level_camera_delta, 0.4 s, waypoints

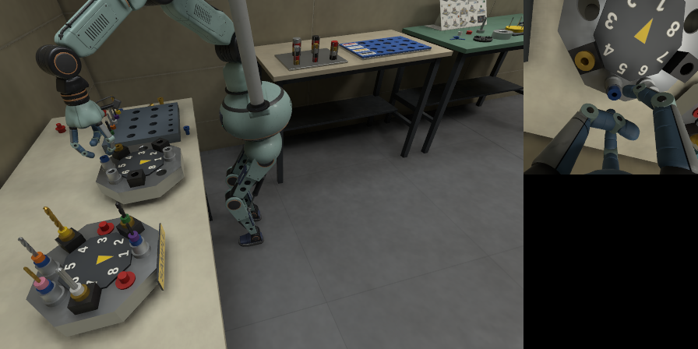R -502 441 683, 1 100 -4, 21 -4 -98, 40, tips 0 28 103, 24 14 147, -25 14 147. Base. Camera 1437, -3 63 77, 100 5 0

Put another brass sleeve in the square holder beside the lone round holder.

R500492500500500500499t500501500i500500500m500500500 B500500500
